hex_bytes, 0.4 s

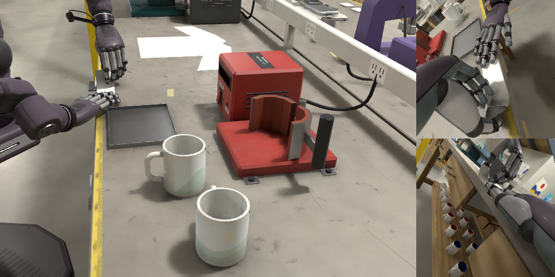R -302 554 966, 18 88 44, 25 -47 85, 32, tips 61 118 83, 27 159 110, 4 171 116, -18 162 111, -41 136 96. L -295 464 1166, 1 100 -2, -41 2 91, 34, tips 15 -11 140, 21 -65 142, 4 -56 140, -12 -56 136, -27 -65 121. Camera 1366, 1 50 87, 100 -3 0

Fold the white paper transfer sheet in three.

8007FF800800800800D9980080080080080080080080080080080080080080080080D823822800800800BE380080080080283C7FE800800800800800800800800800
